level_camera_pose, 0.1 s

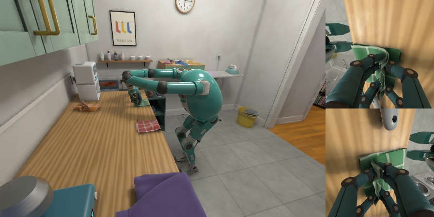R -210 523 1234, 36 93 3, 89 -35 28, 0, tips 0 -13 145, 12 -1 146, -12 -1 146. L -190 523 1156, 33 93 16, -91 36 -19, 0, tips 0 12 145, 12 0 145, -12 -1 146. Base. Camera 1433, 1 44 90, 100 -3 0
R447631559536593503589465528000t500500500i500500500m500500500 L452631539533593516409536481000t500500500i500500500m500500500 B500500500

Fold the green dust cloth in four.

R446631558537593503589464528000t500500499i500510500m500510500 L451631539533593515409536481000t500501499i500490500m500491499
